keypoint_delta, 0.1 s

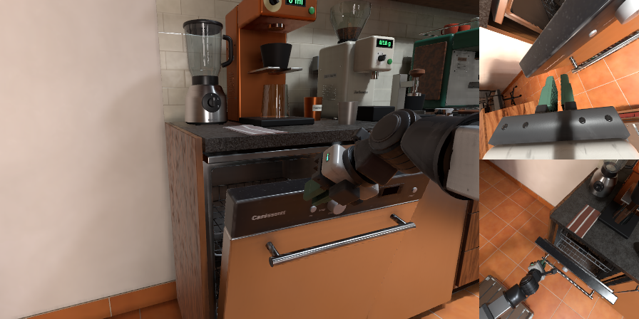R 138 170 488, -49 61 62, 83 55 11, 10. Camera 988, 0 21 98, 100 1 0

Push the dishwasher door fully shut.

R546526507506484517488475514
